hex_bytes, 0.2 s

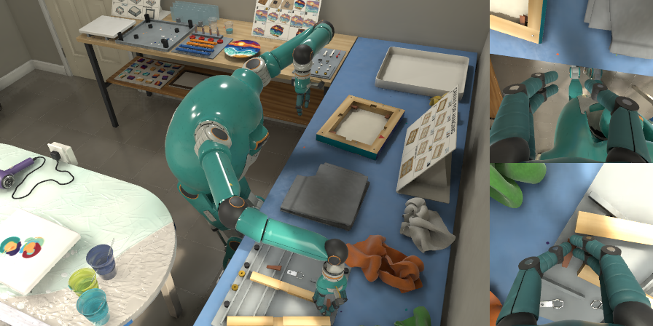R 176 1200 655, -3 98 -17, -98 -6 -19, 0, tips 0 -8 144, 12 6 146, -12 9 146. L 163 975 1395, 1 100 0, -34 1 -94, 40, tips 0 29 146, 12 -28 147, -12 -28 147. Base. Camera 2027, -4 67 74, 100 7 0

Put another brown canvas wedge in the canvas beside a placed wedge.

8047FF7AF800800800FF0800800800800800800800800800800800800800800800AE0800800800800800800800800800800800800
